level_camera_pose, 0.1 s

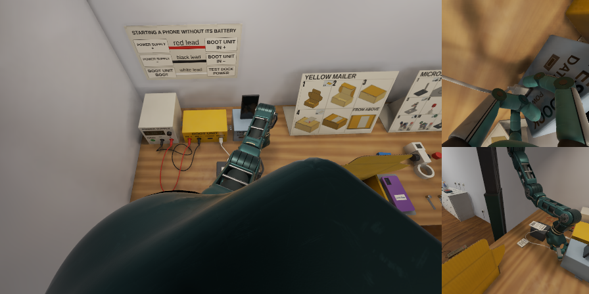R 164 781 443, 1 94 34, 0 -34 94, 35, tips 0 29 104, 20 12 143, -21 12 142. Base. Head -42 62. Camera 814, 0 88 47, 100 0 0
R541695361501594534500466594035t500500500i500500500m500500500 B500500500 E500500

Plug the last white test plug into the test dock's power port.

R541695361501594534500466594031i496497502m501500503 E501500
